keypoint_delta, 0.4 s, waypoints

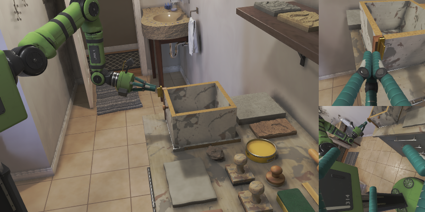R -383 282 476, 52 37 77, 75 24 -62, 102. L -73 549 1089, 96 26 -13, 1 -48 -88, 2. Camera 1594, -4 50 86, 100 8 0

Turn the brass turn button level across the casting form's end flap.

R500500499498499504504502498 L519496477500502506500498498
